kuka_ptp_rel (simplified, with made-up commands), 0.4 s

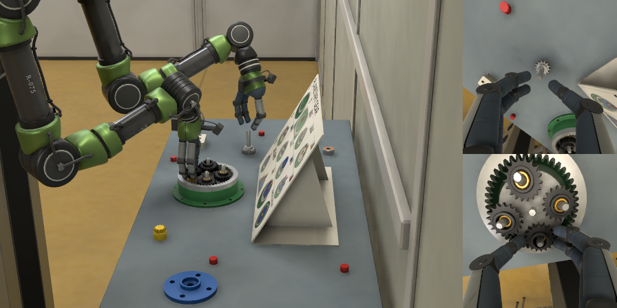R joints -47 2 107 26 -78 140, 350 130 66, 0 0 -100, -3 -100 0, 39, tips 0 -29 145, 12 27 146, -12 27 146. L joints 30 5 109 32 -103 116, 459 390 98, -9 9 -99, 70 -70 -12, 26, tips 0 22 146, 12 -21 147, -12 -21 147. Torso joints 668. Base. Camera 748 -1570 852, -16 91 -39, 99 16 -2

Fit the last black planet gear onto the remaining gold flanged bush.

R: PTP_REL {A1 -0.04, A2 -0.05, A3 -0.13, A4 0.00, A5 0.18, A6 -0.05}
R: GRIP(42.1)
R: SET_thumb({thumb_x 0.0, thumb_y -19.2, thumb_z 5.1})
R: SET_index({index_x 0.0, index_y 17.7, index_z 4.7})
R: SET_middle({middle_x 0.0, middle_y 16.5, middle_z 3.9})
L: GRIP(26.1)
